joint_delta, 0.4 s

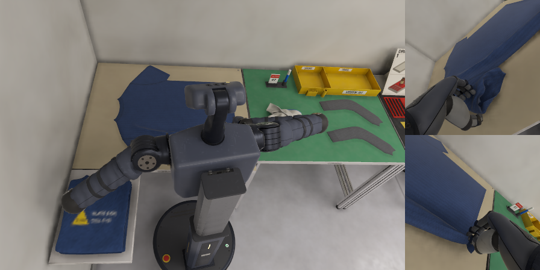R joints 43 70 -88 134 8 -71 95, 376 -260 62, 1 0 -100, 98 -18 1, 0, tips 14 48 121, 22 55 126, 3 54 125, -12 47 122, -28 50 109. L joints -24 59 -23 136 5 -55 50, 328 241 44, 3 -1 -100, -98 18 -3, 48, tips 15 -16 125, 21 -78 126, 4 -78 125, -13 -79 122, -28 -81 109. Torso joints 779. Base. Camera -456 216 1338, 54 -19 -82, -21 -97 9

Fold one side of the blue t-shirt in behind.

R500500500500500500500501t505523487i498479491m501491495r500500500l500500500 L495494497492491508500501t500500500i500500500m500500501r500501500l500500501 B500500500
